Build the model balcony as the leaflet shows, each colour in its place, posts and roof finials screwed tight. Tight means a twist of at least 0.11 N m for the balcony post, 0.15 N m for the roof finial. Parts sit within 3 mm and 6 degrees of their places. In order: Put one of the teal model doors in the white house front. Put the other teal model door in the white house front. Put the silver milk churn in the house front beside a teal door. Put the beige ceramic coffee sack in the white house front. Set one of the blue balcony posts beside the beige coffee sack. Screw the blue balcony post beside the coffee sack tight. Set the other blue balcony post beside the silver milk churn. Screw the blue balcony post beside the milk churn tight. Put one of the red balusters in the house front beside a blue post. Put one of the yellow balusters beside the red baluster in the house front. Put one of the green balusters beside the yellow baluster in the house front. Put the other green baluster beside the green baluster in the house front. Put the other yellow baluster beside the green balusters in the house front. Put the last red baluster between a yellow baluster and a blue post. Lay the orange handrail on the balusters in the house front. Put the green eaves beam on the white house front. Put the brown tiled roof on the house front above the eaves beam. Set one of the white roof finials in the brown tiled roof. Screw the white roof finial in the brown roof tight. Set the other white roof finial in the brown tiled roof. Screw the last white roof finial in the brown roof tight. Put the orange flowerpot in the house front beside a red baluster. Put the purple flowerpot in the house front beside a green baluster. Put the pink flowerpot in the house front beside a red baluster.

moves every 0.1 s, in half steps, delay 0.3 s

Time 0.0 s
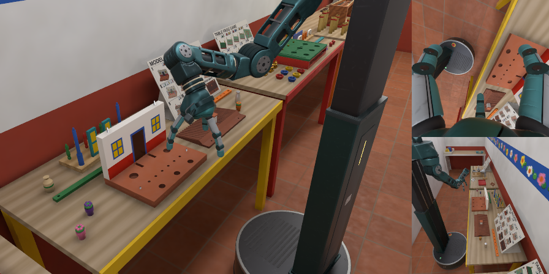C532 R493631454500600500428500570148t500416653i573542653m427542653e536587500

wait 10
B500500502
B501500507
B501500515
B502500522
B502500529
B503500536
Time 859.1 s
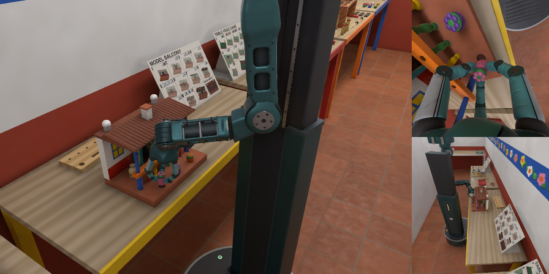C532 R462676471483598510497510401022t500481652i518510652m484509653e535602442

hold
hold
hold
hold
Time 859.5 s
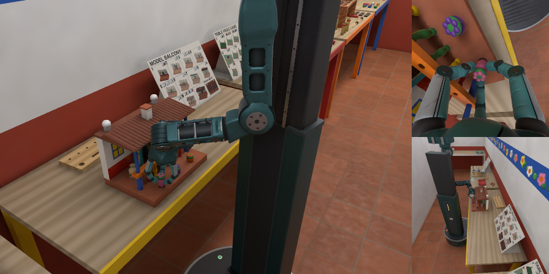C532 R461678472486599510494509401022t500481652i518510652m484509653e531602442

R500502500
R500504500
R500506500
R500506500
R500504500
R500504500
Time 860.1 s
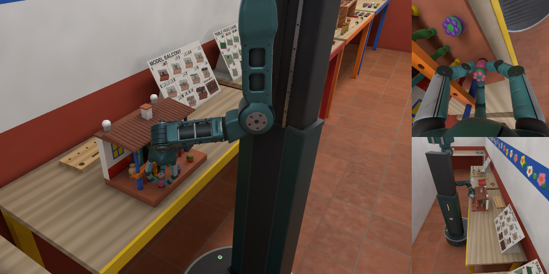C532 R461679472486599510494509401022t500481652i518510652m484509653e531602442

R500506500
R500506500
R500504500
R500504500
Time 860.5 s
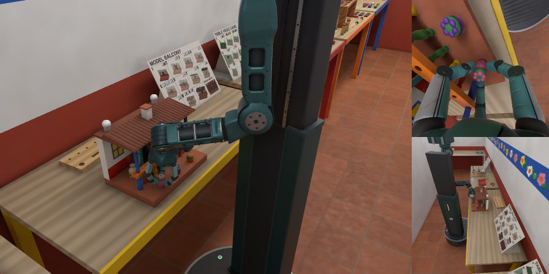C532 R461680472486599510494509401022t500481652i518510652m484509653e530602442

hold
R500502502
R500504502
R500504500
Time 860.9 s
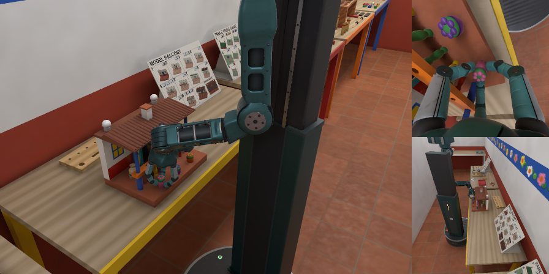C532 R461681472486599510494509401022t500481652i518510652m484509653e530602442

R500504500
R500504500
R500506500
hold
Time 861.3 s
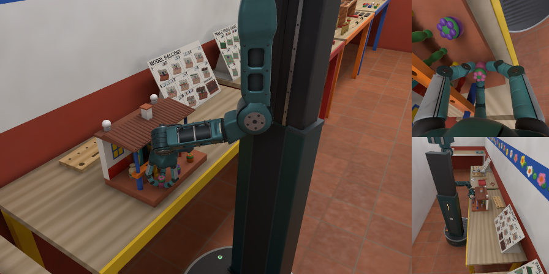C532 R461682472486599510494509401022t500481652i518510652m484509653e530602442

hold
hold
R500500500
hold
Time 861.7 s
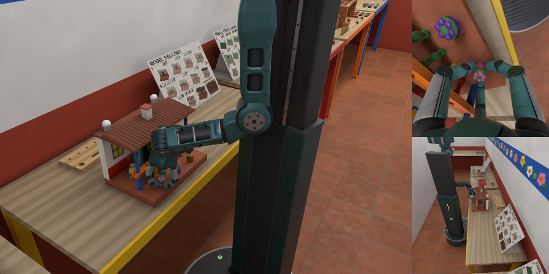C532 R461683472486598510494509401022t500481652i518510652m484509652e529602442

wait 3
Rt500504498i496497498m504498498
Rt500501500i499500500m501500500
Rt500499500i501500500m499500500
Rt500498500i501501500m499501500
Rt500497500i502501500m498501500
